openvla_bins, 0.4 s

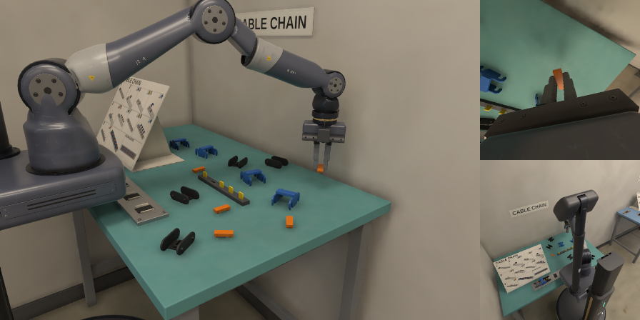R 226 13 974, -1 94 33, 97 8 -21, 15. Base. Camera 414, 1 -94 -33

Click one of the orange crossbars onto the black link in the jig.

59 97 134 126 144 135 0 128 128 128
